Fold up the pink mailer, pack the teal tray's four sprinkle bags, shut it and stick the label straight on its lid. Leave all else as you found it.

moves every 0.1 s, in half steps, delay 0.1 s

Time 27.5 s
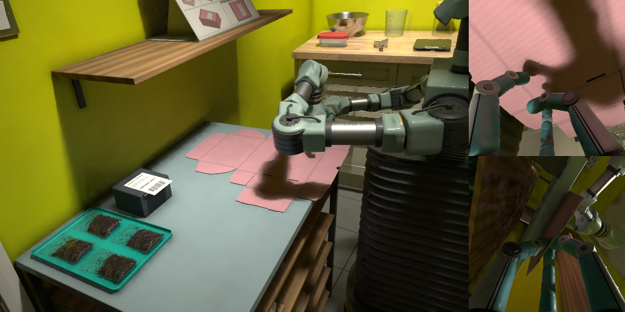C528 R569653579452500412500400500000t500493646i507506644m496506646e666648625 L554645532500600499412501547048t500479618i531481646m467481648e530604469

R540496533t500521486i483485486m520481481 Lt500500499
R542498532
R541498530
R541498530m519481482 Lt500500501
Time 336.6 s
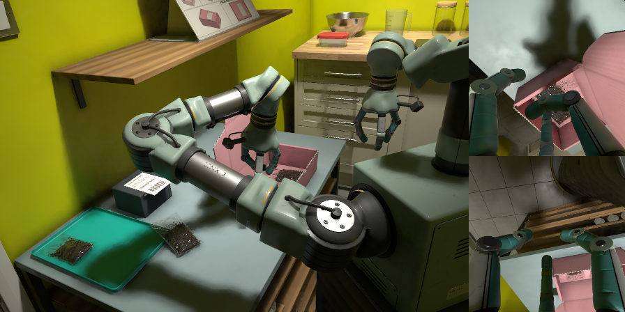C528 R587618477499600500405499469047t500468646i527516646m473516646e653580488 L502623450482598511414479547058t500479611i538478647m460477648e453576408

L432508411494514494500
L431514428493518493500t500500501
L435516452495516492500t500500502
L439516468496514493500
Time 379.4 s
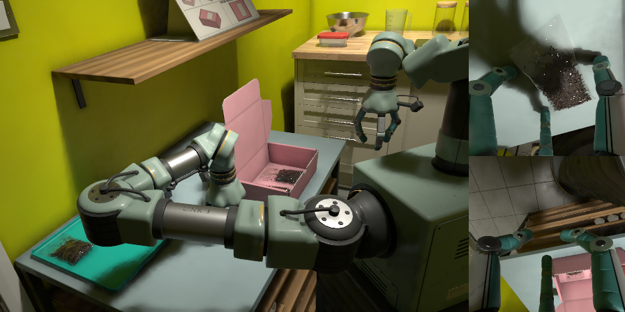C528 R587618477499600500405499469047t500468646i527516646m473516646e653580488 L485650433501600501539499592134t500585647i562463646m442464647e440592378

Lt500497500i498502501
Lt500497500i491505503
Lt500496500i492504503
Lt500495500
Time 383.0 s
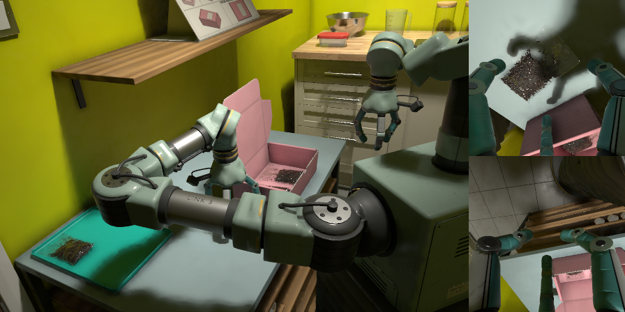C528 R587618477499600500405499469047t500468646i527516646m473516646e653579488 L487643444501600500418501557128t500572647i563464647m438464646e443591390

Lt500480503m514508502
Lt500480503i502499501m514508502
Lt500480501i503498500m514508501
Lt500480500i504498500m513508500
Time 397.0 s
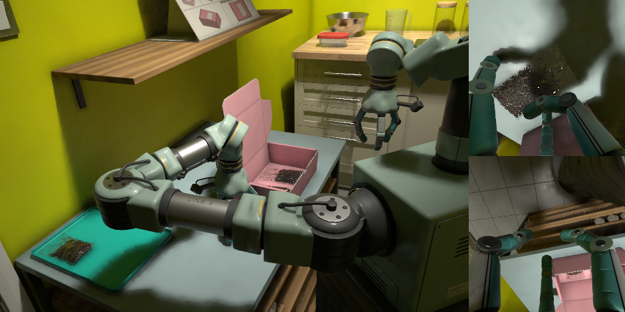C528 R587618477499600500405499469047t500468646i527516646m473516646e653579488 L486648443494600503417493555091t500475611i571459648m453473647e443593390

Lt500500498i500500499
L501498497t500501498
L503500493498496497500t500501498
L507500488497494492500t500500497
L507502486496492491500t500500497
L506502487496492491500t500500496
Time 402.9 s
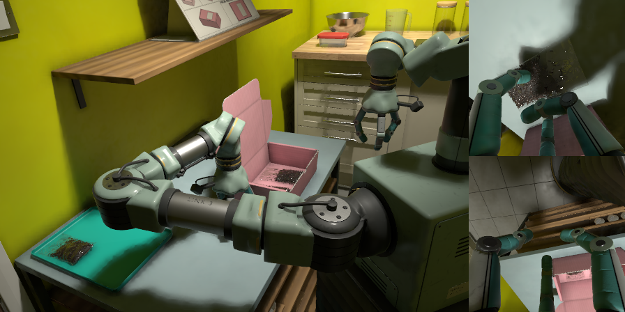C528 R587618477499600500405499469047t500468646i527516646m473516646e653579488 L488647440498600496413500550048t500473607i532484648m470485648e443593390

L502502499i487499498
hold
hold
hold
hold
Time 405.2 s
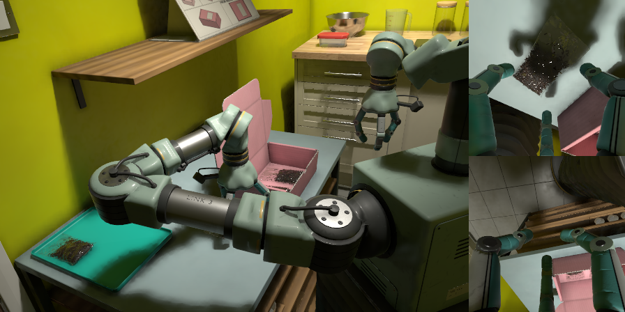C528 R587618477499600500405499469047t500468646i527516646m473516646e653580488 L493641436500600500443500582107t500562647i553469647m447469647e443589388

L507498488501538497500
L502498489502538499500
L501498490500540500500
L502500492500540500500
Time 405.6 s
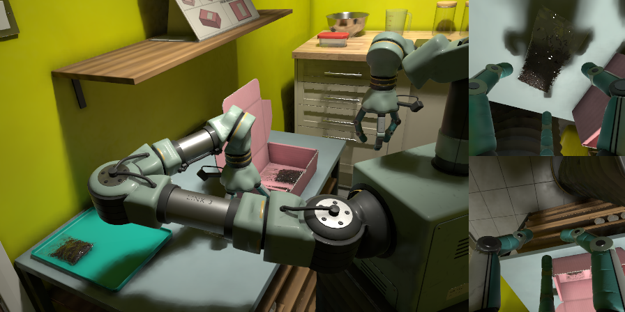C528 R587618477499600500405499469047t500468646i527516646m473516646e653580488 L495641434500600500468500595109t500563647i554469647m446469647e443588387

L500502493500538500500
L500506493500538500500
L500506493500538500500
L501506494500532500500
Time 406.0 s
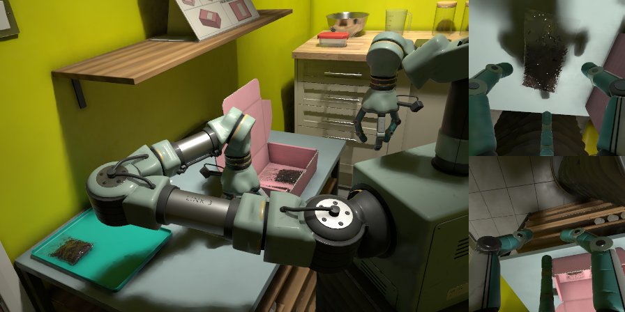C528 R587618477499600500405499469047t500468646i527516646m473516646e653580488 L494641433500600500489500599109t500563647i554469647m446469647e442588386

L499504496500524500500
L501502497500514500500
hold
hold
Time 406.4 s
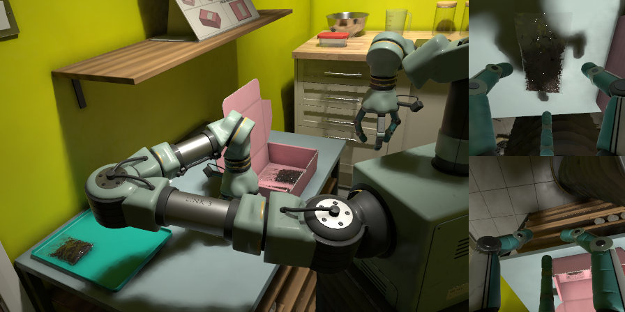C528 R587618477499600500405499469047t500468646i527516646m473516646e653580488 L494643432500600499506501600109t500563647i554469647m446469647e442588385

hold
Lm513508500
hold
Lm513507500
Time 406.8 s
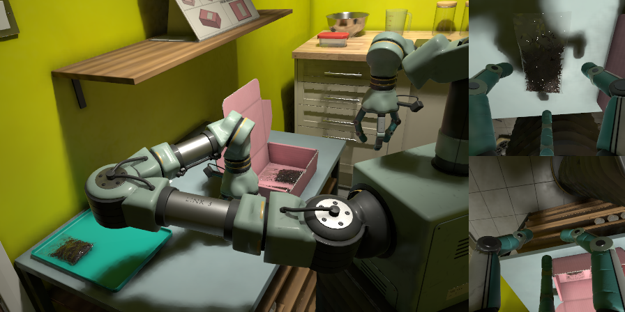C528 R587618477499600500405499469047t500468646i527516646m473516646e653580488 L494643432500600499506501600102t500563647i554469647m455474647e442588385

Lm510506501
Lm509505501
Lm509505500
Lm510506500
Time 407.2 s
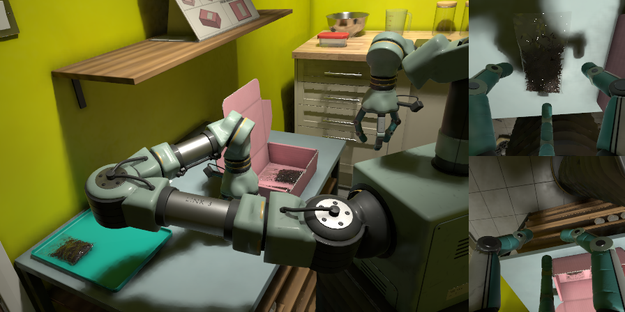C528 R587618477499600500405499469047t500468646i527516646m473516646e653580488 L494643432500600499506501600094t500563647i554469647m465480647e442588385

Lm509505499
Lm508505499
hold
hold
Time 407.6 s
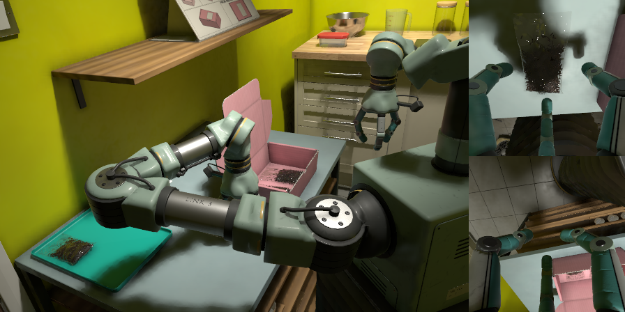C528 R587618477499600500405499469047t500468646i527516646m473516646e653580488 L494643432500600499506501600086t500563647i554469647m475486647e442588385

hold
L499502496
L500506493
L499512491
L500512493
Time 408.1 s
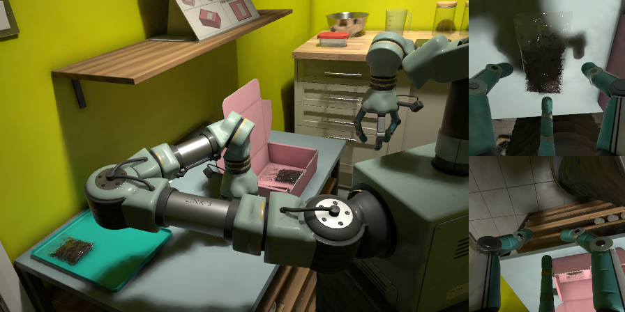C528 R587618477499600500405499469047t500468646i527516646m473516646e653580488 L494644431500600499506501600085t500563647i554469647m477487646e442589385

L500512493
L501512494
L502512496
L503512498
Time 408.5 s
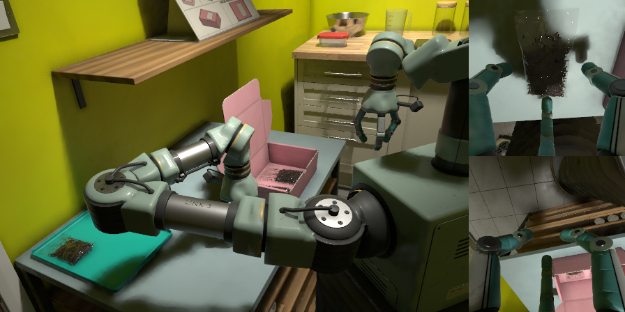C528 R587618477499600500405499469047t500468646i527516646m473516646e653580488 L494646431500600499506501600085t500563647i554469647m477487646e442590384

L502512499
L502512499501498502500
L502508499m500499501
hold
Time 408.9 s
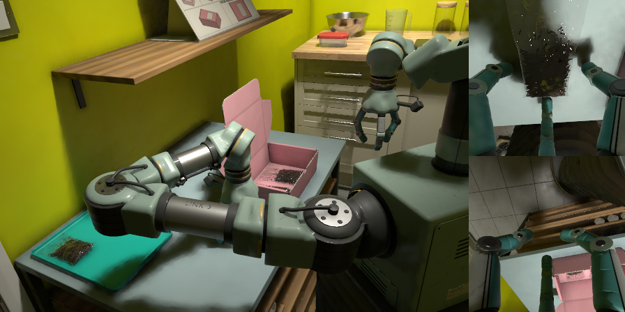C528 R587618477499600500405499469047t500468646i527516646m473516646e653580488 L494649430500600500506500600085t500563647i554469647m477487646e441592384

hold
L502498499
Lm500501499
L502496499
L502490499499502498500
L502480499498504497500
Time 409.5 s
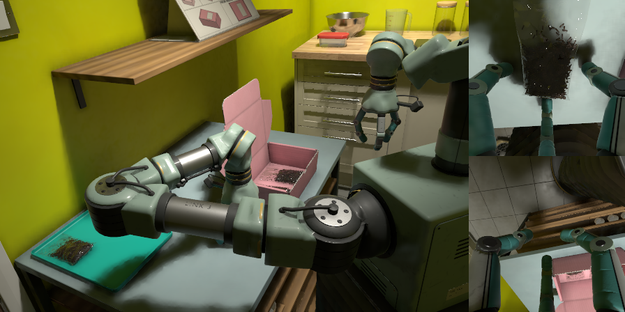C528 R587618477499600500405499469047t500468646i527516646m473516646e653580488 L494649431500600500506500600085t500563647i554469647m477487646e441592384

L503474501496504493500
L501472502495504492500
L497482507491502487500
L490492511489498483500
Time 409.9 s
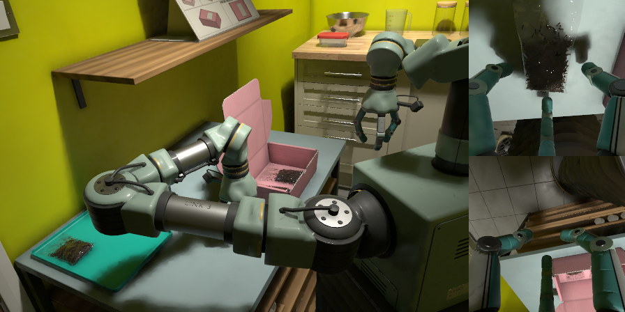C528 R587618477499600500405499469047t500468646i527516646m473516646e653580488 L494645431504600497508503600085t500563647i554469647m477487646e441591384

L484498515487494480500
L479498516487492480500
L482498512488494482500
L488502508490494485500
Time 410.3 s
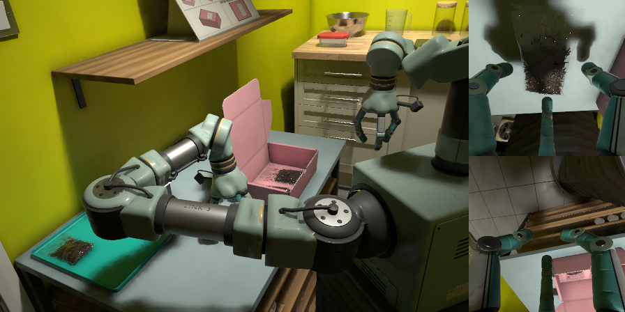C528 R587618477499600500405499469047t500468646i527516646m473516646e653580488 L491645433517598489505510599085t500563647i554469647m477487646e441592382

L497508502
L500512500498498497500
L503508498
hold
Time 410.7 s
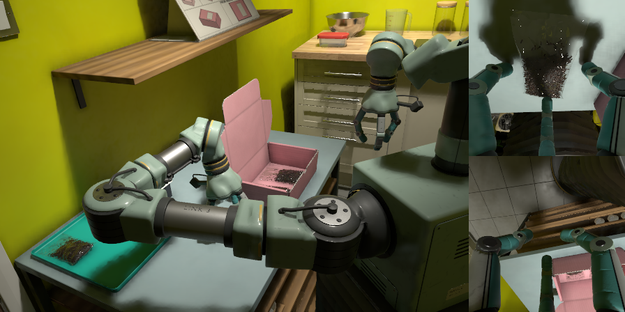C528 R587618477499600500405499469047t500468646i527516646m473516646e653580488 L490647434522597486504513599085t500563647i554469647m477487646e441594382

hold
L502498499m500499501
hold
hold
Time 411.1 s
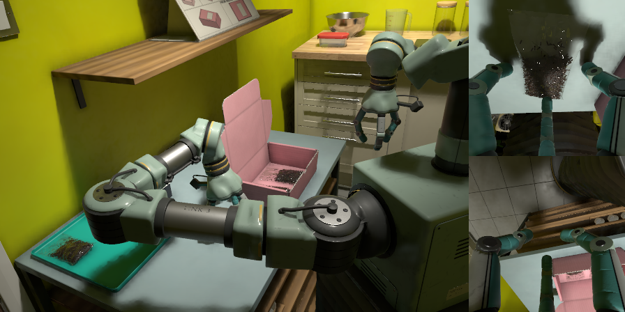C528 R587618477499600500405499469047t500468646i527516646m473516646e653580488 L490647434522597486504513599085t500563647i554469647m477486647e441594382

L502500499501500502500m501500500
L503502501502500503500e502492506
L504504499504500507500m502501499
L503502498504500507500m502502498
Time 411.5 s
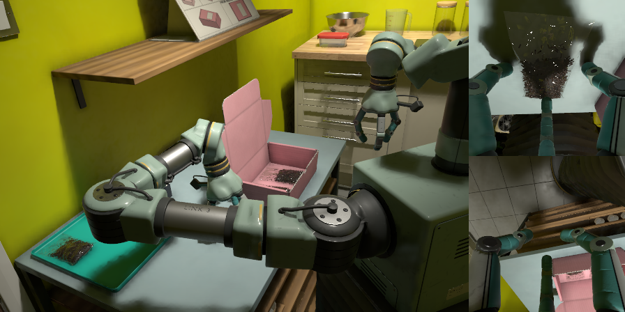C528 R587618477499600500405499469047t500468646i527516646m473516646e653580488 L490648434521597487504513599086t500563647i554469647m477486647e441594382

Lm502502498
hold
Lm500500501
Lm498499502
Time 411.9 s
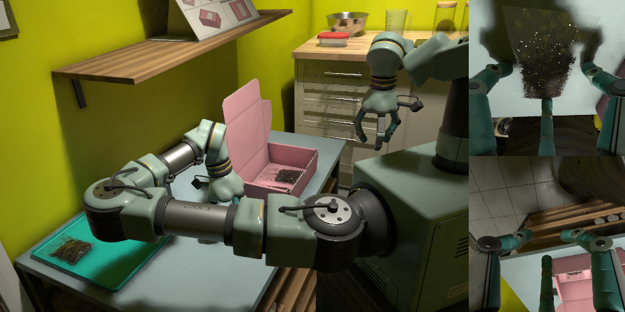C528 R587618477499600500405499469047t500468646i527516646m473516646e653580488 L490648434519598488504511599084t500563647i554469647m478488645e441593382

Lm497498503
Lm497498503
L502500499501504502500
L503500498502506503500m501500500
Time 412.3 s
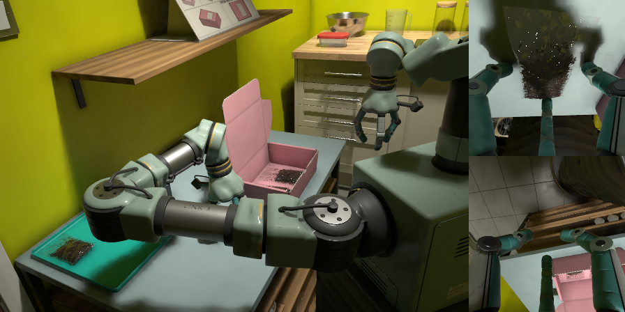C528 R587618477499600500405499469047t500468646i527516646m473516646e653579488 L490648434519598488504511599087t500563647i554469647m475486649e441593382

L502500496503508505500i501500500m503501497
L502500496503508505500m502500498
L502500496503510505500m501500498
L502500496503510505500m501500498
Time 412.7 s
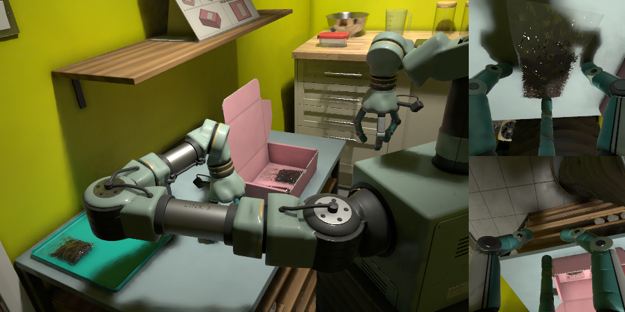C528 R587618477499600500405499469047t500468646i527516646m473516646e653579488 L490649434515598489508510599086t500563647i554468646m477486647e441593382

Lm502501498
L502498499
Lm500501501
Lm500501502
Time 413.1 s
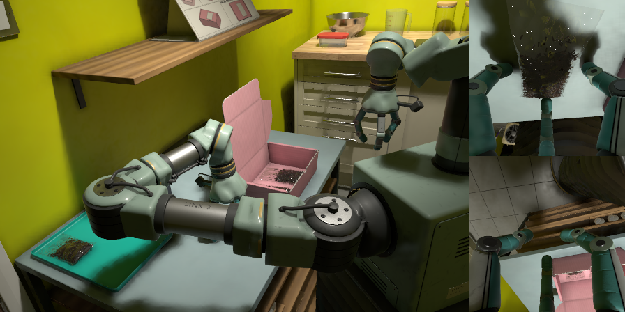C528 R587618477499600500405499469047t500468646i527516646m473516646e653579488 L490649433513599490512509599085t500563647i554468646m478487645e441592383

Lm501502502
Lm500502502
hold
L502498499501502504500m499500500
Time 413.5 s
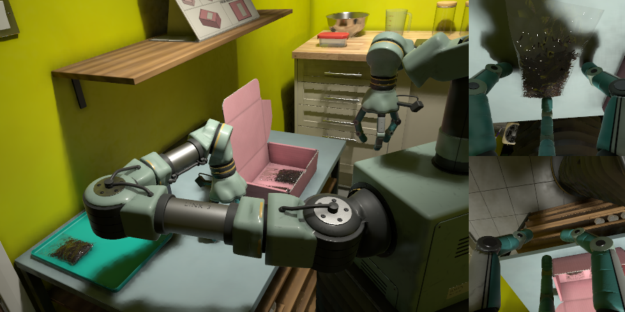C528 R587618477499600500405499469047t500468646i527516646m473516646e653579488 L490649434513599490512509599085t500563647i554469646m478488647e441592383

L504498499497504509500m499499499
L506498501496506512500m498498499
L506496501495506515500m498497499
L506494501495508515500m498497499
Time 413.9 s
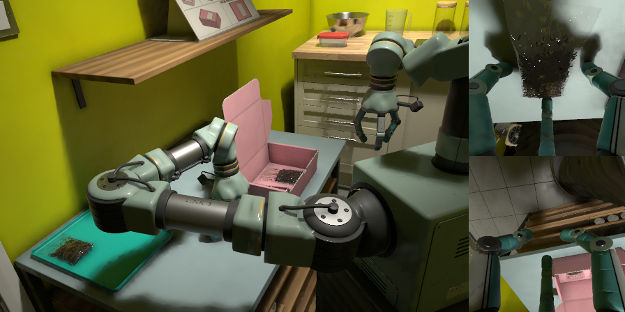C528 R587618477499600500405499469047t500468646i527516646m473516646e653579488 L491649434508599488514511598085t500563647i554469646m477487646e442591386

L506496501495508515500m499499500
L504496499m501501501
L502498499499502506500m502503501
L502498499m503504501
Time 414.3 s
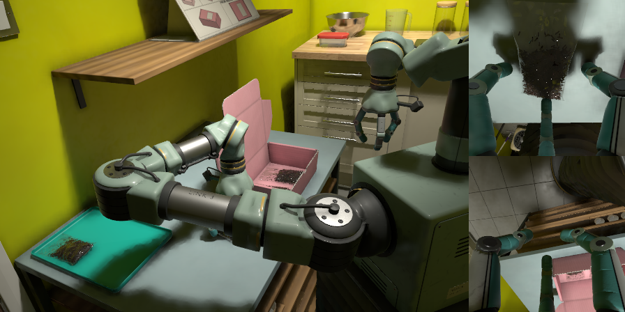C528 R587618477499600500405499469047t500468646i527516646m473516646e653579488 L491648434500599485517515598086t500563647i554469646m476486647e443588391

Lm503505501
hold
Lm502501499
Lm500497499
